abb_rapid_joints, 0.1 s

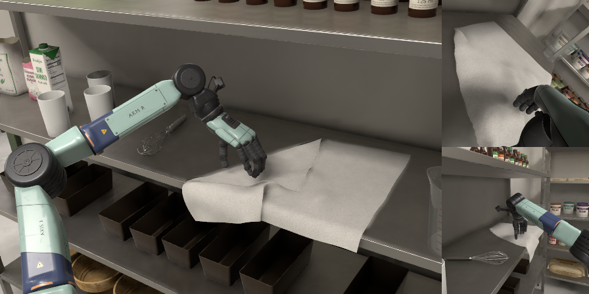R joints 84 -59 80 71 33 84 50, 431 380 35, 0 -1 -100, 81 -58 1, 70, tips 15 4 124, 21 89 126, 4 89 125, -12 90 122, -27 88 109. Camera 245 -662 640, 12 88 -46, 98 -17 -8
MoveAbsJ [83.8,-59.0,80.3,71.1,32.8,84.3,50.3], vmax, fine, tool0;
g_MoveTo 70.0;
Set_thumb [14.9,4.1,124.1];
Set_index [20.9,89.0,125.6];
Set_middle [3.8,89.2,125.1];
Set_ring [-12.1,90.2,121.9];
Set_little [-27.2,88.2,109.5];

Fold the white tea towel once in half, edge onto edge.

MoveAbsJ [81.1,-59.3,80.6,74.8,33.2,81.1,48.4], vmax, fine, tool0;
g_MoveTo 69.8;
Set_thumb [15.1,4.4,123.9];
Set_index [20.9,89.1,124.9];
Set_middle [3.8,88.9,125.1];
Set_ring [-12.1,90.3,122.0];
Set_little [-27.6,91.1,108.4];
